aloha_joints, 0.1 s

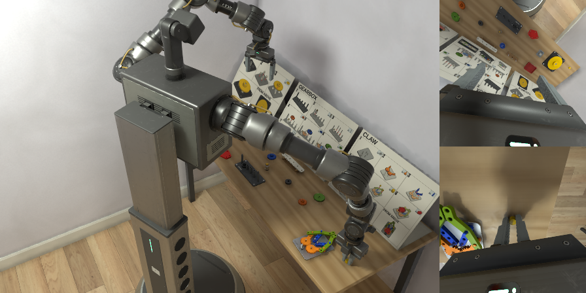R joints 47 79 -113 82 -24 0 -75, 230 -649 15, 0 0 -100, -18 -98 0, 15. L joints 132 -10 -133 83 -43 46 -173, 537 -12 460, 0 0 -100, 0 100 0, 110. Torso joints 863. Base. Camera -867 -938 1449, 59 49 -64, 62 -78 -2
[2.300, -0.181, -2.315, 1.449, -0.743, 0.808, -3.011, 1.00, 0.813, 1.386, -1.969, 1.437, -0.418, -0.004, -1.310, 0.13, 0.863, 0.000, 0.000, 0.000]

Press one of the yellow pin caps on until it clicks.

[2.300, -0.180, -2.314, 1.450, -0.743, 0.807, -3.010, 1.00, 0.831, 1.412, -1.960, 1.466, -0.444, -0.013, -1.317, 0.00, 0.863, 0.000, 0.000, 0.000]
